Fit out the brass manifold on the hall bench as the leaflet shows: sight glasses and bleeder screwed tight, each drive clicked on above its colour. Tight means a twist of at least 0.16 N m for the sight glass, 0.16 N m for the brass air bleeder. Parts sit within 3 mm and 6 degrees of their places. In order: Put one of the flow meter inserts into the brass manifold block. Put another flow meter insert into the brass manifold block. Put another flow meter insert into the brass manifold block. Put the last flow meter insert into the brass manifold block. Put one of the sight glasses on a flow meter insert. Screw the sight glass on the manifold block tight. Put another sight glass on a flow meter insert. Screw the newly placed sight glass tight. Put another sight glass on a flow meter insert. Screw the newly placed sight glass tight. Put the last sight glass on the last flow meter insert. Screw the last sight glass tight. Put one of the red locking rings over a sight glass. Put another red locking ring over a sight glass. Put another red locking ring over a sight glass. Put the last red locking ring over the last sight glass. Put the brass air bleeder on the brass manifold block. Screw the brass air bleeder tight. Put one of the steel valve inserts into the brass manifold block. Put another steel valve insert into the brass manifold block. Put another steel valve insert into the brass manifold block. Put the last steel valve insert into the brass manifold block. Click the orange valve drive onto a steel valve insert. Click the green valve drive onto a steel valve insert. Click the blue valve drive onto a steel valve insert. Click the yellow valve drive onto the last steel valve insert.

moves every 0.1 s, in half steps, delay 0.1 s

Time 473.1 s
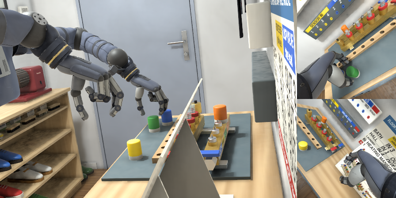C512 R467550448501600500600499509046t515516624i524577625m506577625r490540566l479539559e396489380 L492583566500600500404500529051t515487624i524420626m507420625r490460566l479461560e425515639

L500500500
hold
L500502500
L500514500
L502526499
L502530499
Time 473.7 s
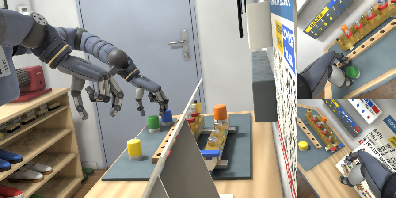C512 R467550448501600500600499509046t515516624i524577625m506577625r490540566l479539559e396489380 L492584566500600500404500529051t515487624i524420626m507420625r490460566l479461560e425515639

L500528500
L498520501
L500508500
hold
L499500498
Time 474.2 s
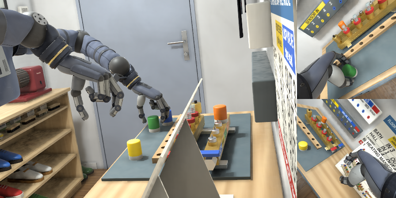C512 R467550448501600500600499509046t515516624i524577625m506577625r490540566l479539559e396489380 L492590566500600500404500529051t515487624i524420626m507420625r490460566l479461560e426517638

Lt500496500i500505500m500504500
Lt500488500i500512500m500512500
Lt500488500i500513500m500512500
Lt500490500i500506500m500505500
Lt500496499i499504499m500502499
Lt501484496i499509497m499507497r500500498l500500498
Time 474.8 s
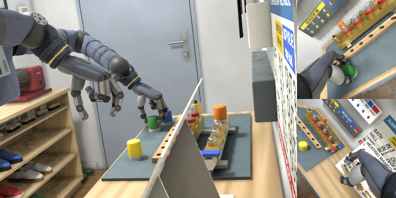C512 R467550448501600500600499509046t515516624i524577625m506577625r490540566l479539559e396489380 L492590566500600500404500529034t515479625i524430626m507429626r490460566l479461560e426518638

Lt503473491i498515495m499513495r500500497
Lt504469490i498516495m499514495r500500497l501500497
Lt504469490i498518495m500515495r500500497
L500496500r500500497l501499498e503490500
L500492500r500500497l500500498
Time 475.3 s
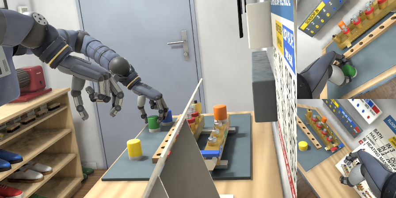C512 R467550448501600500600499509046t515516624i524577625m506577625r490540566l479539559e396489380 L492591566500600500404500529031t515477624i524431625m506430625r490460562l479461557e426518638

L502480499i497517495r500500497l500500498
L502466499
L508442491500502500500r500499497l500499498
L518424481500504500500
L532420463500506500500
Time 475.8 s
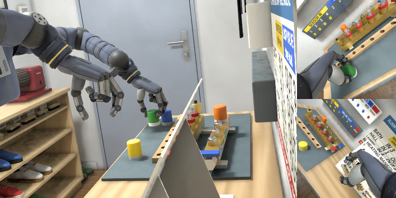C512 R467550448501600500600499509046t515516624i524577625m506577625r490540566l479539559e396489380 L494580565500600500404500529031t515477624i525432625m506431625r490459558l479460553e427513638

L544430449500506500500t504470490i497516495r499499499l500499498
L555444441500506500500
L562454436500506500500e565482446
L564464432500506500500r500498499
L562472430500506500500
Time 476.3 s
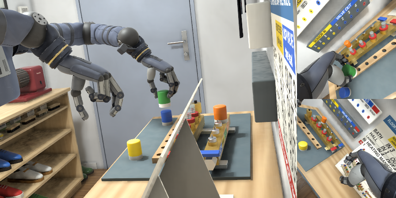C512 R467550448501600500600499509046t515516624i524577625m506577625r490540566l479539559e396489380 L506565552500600500406500534031t515477624i524431625m506431625r490458556l478459551e440509628

L563480427500504500500
L567482426500504497500
L568490428500506497500
L568500431499506498500e546496415
L568510431499506498500e539502413
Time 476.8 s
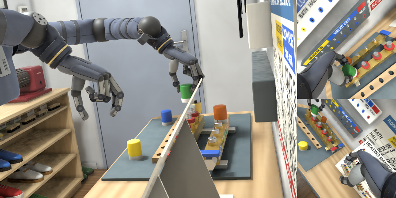C512 R467550448501600500600499509046t515516624i524577625m506577625r490540566l479539559e396489380 L524560531500600500408500540031t515477624i525431625m506431625r490457556l478459551e456508607

L566518432499506498500
L555536441
L542550456500504497500
L525546476
L508534494
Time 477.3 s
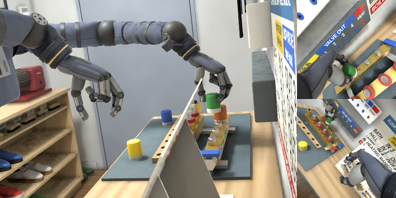C512 R467550448501600500600499509046t515516624i524577625m506577625r490540566l479539559e396489380 L540567514499600500410499544031t515477624i525431625m506431625r490457556l478459551e464512584

L500518503
L500506503500500500500
hold
hold
hold
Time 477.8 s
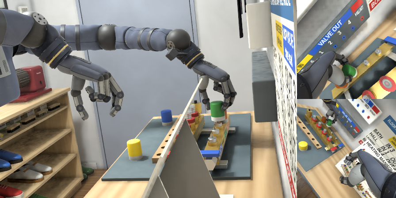C512 R467550448501600500600499509046t515516624i524577625m506577625r490540566l479539559e396489380 L542572513500600500410500545031t515477624i525431625m506431625r490457556l478459551e464515581

L498500501
hold
hold
hold
L498504501
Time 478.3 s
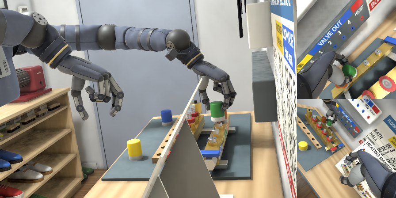C512 R467550448501600500600499509046t515516624i524577625m506577625r490540566l479539559e396489380 L541572513500600500410500545031t515477624i525431625m506431625r490457556l478459551e464515581

L496510501
L498520501
L500526500
L500530500
L499530498
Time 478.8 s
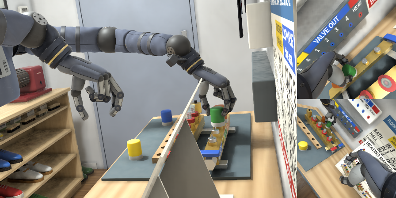C512 R467550448501600500600499509046t515516624i524577625m506577625r490540566l479539559e396489380 L541577513500600500410500545031t515477624i525431625m506431625r490457556l478459551e463517581

L499518498
L498510501
L501506502
L500500500
L498498501
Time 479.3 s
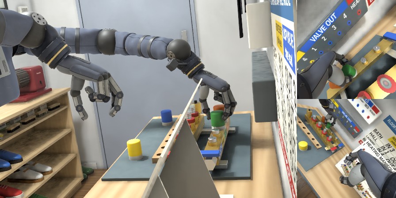C512 R467550448501600500600499509046t515516624i524577625m506577625r490540566l479539559e396489380 L541579513500600500410500545031t516478624i524432625m506431625r490457556l478459551e463519581

Lt502469489i497517495
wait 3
Lt501484496i498509498m500507498
L500500503500498500500t500500501i500501500m500501500
L500498503t500501500i500499500m500499500
L500494503t500502500i500497500m500497500
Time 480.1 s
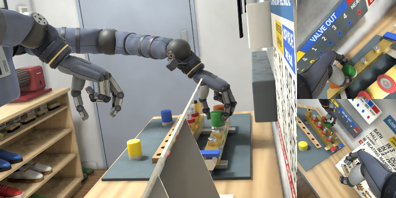C512 R467550448501600500600499509046t515516624i524577625m506577625r490540566l479539559e396489380 L541579513500600500410500544033t515479624i524431626m506430625r490457556l478459551e463519581

L500480503t500503499i500497499m500497499e502482503
L496464505t500507500i500492500m500493500r500501502l500501501
L485452526500498500500t500507500i499492500m500493500r500504504l501502505
L473450551500496500500t500504500r500501505l500501504
L463460573500494500500r500501503l500501503
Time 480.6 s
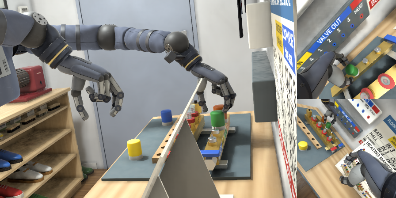C512 R467550448501600500600499509046t515516624i524577625m506577625r490540566l479539559e396489380 L540572516500600500410500543048t515485624i524422626m506422625r490459558l478460553e463515585

L451478587500494500500r500499504l500501504
L448492594500494500500l501501504e458488600
L448502594500494503500r500499503l501500503e451488595
L447510595500494503500r500500502
L447514595501494502500
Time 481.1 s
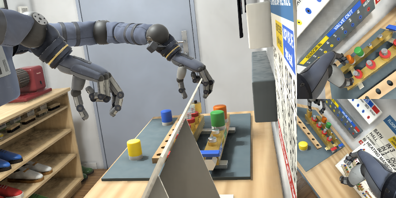C512 R467550448501600500600499509046t515516624i524577625m506577625r490540566l479539559e396489380 L527566539501600500407501538051t515487624i524420626m506421625r490459564l479461559e454510611

L450518596501494502500r500501501
L451524595498494501500r500501501
L451528595498494501500
L450530593501494502500
L454536585501496502500
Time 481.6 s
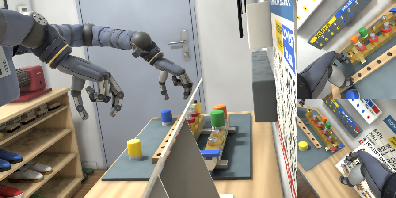C512 R467550448501600500600499509046t515516624i524577625m506577625r490540566l479539559e396489380 L512573568501600500405501531051t515487624i524420626m506421625r490460566l479461559e431512635

L462542572500496500500e445496537
L475542544500496500500
L492532519
L499520506
hold
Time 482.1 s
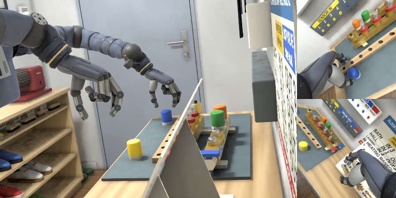C512 R467550448501600500600499509046t515516624i524577625m506577625r490540566l479539559e396490380 L505582582501600500404501529051t515487624i524420626m506421625r490460566l479461559e423512640

hold
hold
hold
hold
L499512498
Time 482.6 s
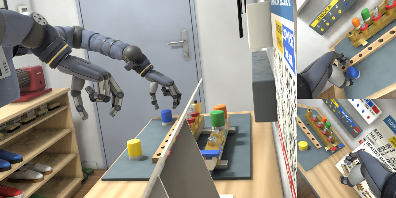C512 R467550448501600500600499509046t515516624i524577625m506577625r490540566l479539559e396490380 L505583582500600500404500529051t515487624i524420626m506421625r490460566l479461559e423513640

L497526500
L498532501
L498528501
L497518500
L497508500
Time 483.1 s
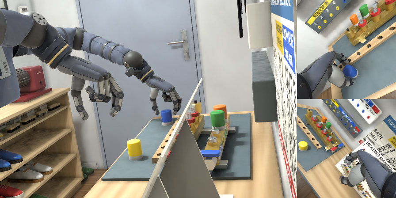C512 R467550448501600500600499509046t515516624i524577625m506577625r490540566l479539559e396490380 L505589582500600500404500529051t515487624i524420626m506421625r490460566l479461559e424515640

L500502500
L500500500
Lt500491500i500509500m500508500
Lt500488500i500512500m500512500
Lt500488500i500513500m500512500
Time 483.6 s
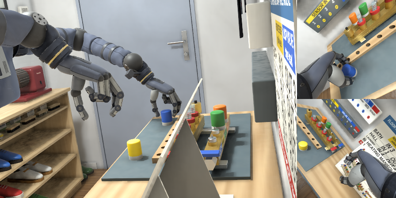C512 R467550448501600500600499509046t515516624i524577625m506577625r490540566l479539559e396490380 L504590582500600500404500529042t515482624i524425626m506425625r490460566l479461559e424515640

Lt500495500i500506500m500500499
Lt500495499i500503499m500503499
Lt501482495i499508497m500508497r500500498l500500498
Lt503472491i498514496m499514495r500500497
Lt503470490i498515496m499515495r500500497l501500497
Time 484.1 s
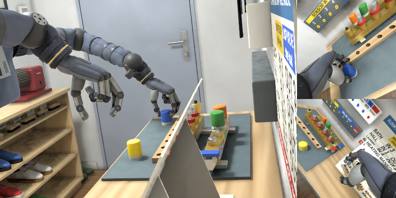C512 R467550448501600500600499509046t515516624i524577625m506577625r490540566l479539559e396490380 L504590582500600500404500529032t515477624i524430625m506429625r490460565l479461558e424515640

Lt503470490i498517495m499517494r500500497
L500496500r500500497l501499498
L500488500r500500497l500499498
L500474497r500500497l500500498
L502452486500504500500l500500498
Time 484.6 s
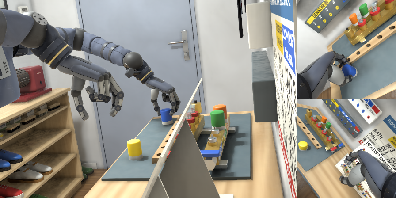C512 R467550448501600500600499509046t515516624i524577625m506577625r490540566l479539559e396490380 L504588582500600500404500529031t516477624i524431625m505431625r490460560l479460554e424515640

L505428471500506500500t502469489r500499497l500499498
L514416452500508500500
L519424433501510502500
L524436419501510502500r499499499l500499499e555484463
L525450411500508500500e562486453
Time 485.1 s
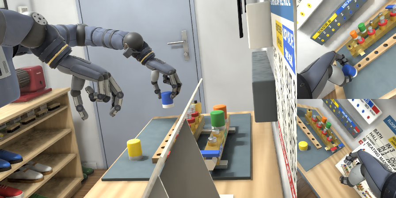C512 R467550448501600500600499509046t515516624i524577625m506577625r490540566l479539559e396490380 L508570569500600500406500535031t515477624i524431625m505430625r490459557l479459552e429511637

L526464405500508500500e565490446
L528472404500508500500r500498499e564490442
L529476403500508500500
L529480400499510498500
L527484399499510498500
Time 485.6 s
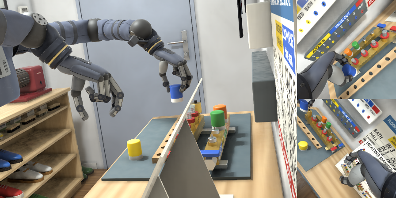C512 R467550448501600500600499509046t515516624i524577625m506577625r490540566l479539559e396489380 L515561543500600500410500543031t515477624i524431625m505430625r490457556l478458551e446508622

L525490401500508500500
L527494399500508500500e548494414
L529498400499508498500
L530502397499508498500
L527510394499510498500
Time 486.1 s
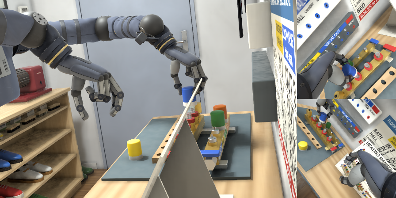C512 R467550448501600500600499509046t515516624i524577625m506577625r490540566l479539559e396489380 L523559515500600500414500550031t515477624i524431625m505430625r490457556l478458551e460507599

L525514398499510498500
L525520403499508498500e515512401
L524530412500508497500e509514400
L522542420500508497500e502520403
L517546442499506498500e496526428
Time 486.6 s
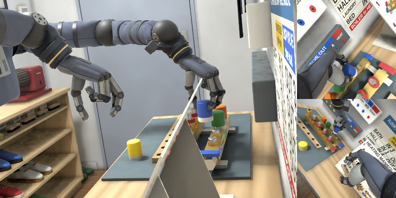C512 R467550448501600500600499509046t515516624i524577625m506577625r490540566l479539559e396489380 L530565487500600500418500558031t515477624i524431625m505430625r490457556l478458551e465511571

L507540472
L502526496
hold
hold
L500500500i497517495m501515495
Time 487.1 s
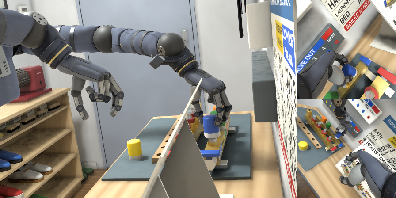C512 R467550448501600500600499509046t515516624i524577625m506577625r490540566l479539559e396489380 L532572482500600500419500559031t515477624i524431625m505430625r490457556l478458551e464516560

hold
hold
hold
hold
hold
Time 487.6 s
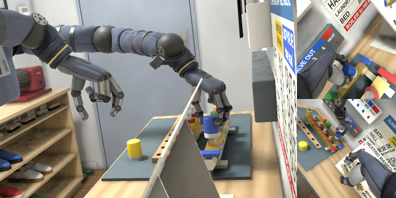C512 R467550448501600500600499509046t515516624i524577625m506577625r490540566l479539559e396489380 L532573482500600500419500559031t515477624i524431625m507430625r490457556l478458551e464516560

L498500501503502498500
L497506500505502496500
L499516498503500498500
L499524498
L501530502
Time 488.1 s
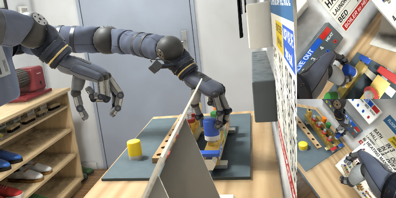C512 R467550448501600500600499509046t515516624i524577625m506577625r490540566l479539559e396489380 L532575482502600502420500560031t515477624i524431625m507430625r490457556l478458551e464516560

L503528500
L500516500
hold
L501502502
L501496502
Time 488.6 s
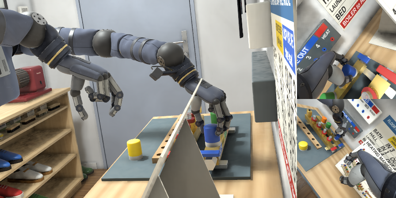C512 R467550448501600500600499509046t515516624i524577625m506577625r490540566l479539559e396489380 L532579481502600502420501560031t515477624i524431625m507431625r490457556l478458551e464519559

L501496502
hold
hold
Lt502470490i497516496
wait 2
L501496502500498500500t501484497i499508498m500507498
Lt500499500i501500500m500501500
Lt500501500i500499500m500499500
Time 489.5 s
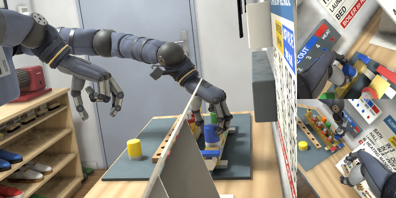C512 R467550448501600500600499509046t515516624i524577625m506577625r490540566l479539559e396489380 L532578481502600502419500559032t515478624i524431626m507430626r490457556l478458551e464519559

L500492503t500502500i500497500m500497500
L498480501t500503499i499496499m500496499
L494466502t500506499i500492499m500493499r500501502l500501501
L479452509t500507500i500492500m500493500r500504504l500500503
L459448519t500504500r500501505l500501503e507464555
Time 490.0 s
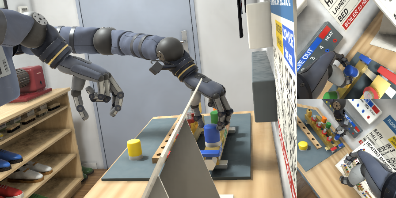C512 R467550448501600500600499509046t515516624i524577625m506577625r490540566l479539559e396489380 L531573482502600502419500559045t515484624i524423625m507424625r490458557l478459552e464515563

L434462532r500501503l501502506
L415482540500500503500r500499504
L406500541l500500503
L406510541r500500503l500500502e490500570
L407522540500502503500e486504568
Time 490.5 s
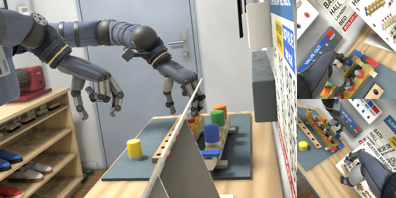C512 R467550448501600500600499509046t515516624i524577625m506577625r490540566l479539559e396489380 L513566490502600501419501559051t515486624i524420626m507421625r490459563l478461558e464511580

L407526540r500500502e484510562
L407534540500500503500r500501501e483520553
L412538539500500503500r500501501e482524549
L419544536e483524540
L430548530500502503500
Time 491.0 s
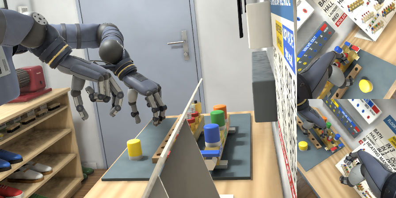C512 R467550448501600500600499509046t515516624i524577625m506577625r490540566l479539559e396489380 L488573501501600500419501559051t515487624i524420626m507421625r490460566l478461559e460515596

L456544515
L482536506
L496520501
hold
hold
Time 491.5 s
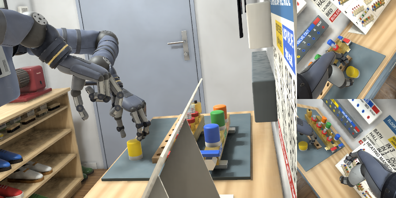C512 R467550448501600500600499509046t515516624i524577625m506577625r490540566l479539559e396489380 L478583506500600500420500560051t515487624i524420626m507421625r490460566l478461559e457521601

hold
hold
L502512499
L503526500
L501530502
L500528500
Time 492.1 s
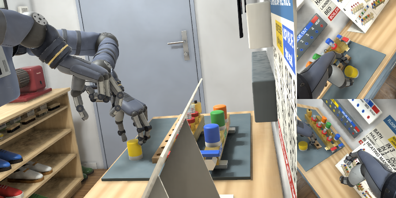C512 R467550448501600500600499509046t515516624i524577625m506577625r490540566l479539559e396489380 L478587506500600500420500560051t515487624i524420626m507421625r490460566l478461559e457523600

L500518500
L500506500
hold
Lt500496501i500504500m500505500
Lt500488501i500512500m500512500
Lt500488500i500512500m500512500
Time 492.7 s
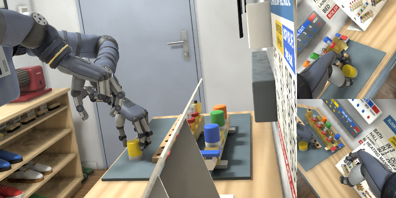C512 R467550448501600500600499509046t515516624i524577625m506577625r490540566l479539559e396489380 L478590506500600500420500560049t515486624i524421626m507422625r490460566l478461559e456525600

Lt500490500i500506500m500506500
Lt500498499m500502499
Lt501487497i499507498m499507497r500500499l501500499
Lt502475492i498512496m499513495r500500497l501500497
Lt503467489i498516495m499516494
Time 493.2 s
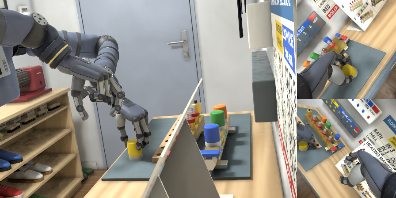C512 R467550448501600500600499509046t515516624i524577625m506577625r490540566l479539559e396489380 L478590506500600500420500560032t516478625i524431625m506430625r490460565l479461559e456525600

Lt502469489r500500497l501500497
Li498516496m500516494r500500497
L500494500l500500498
L501482502r500500497l500500498
L501468502e504478502
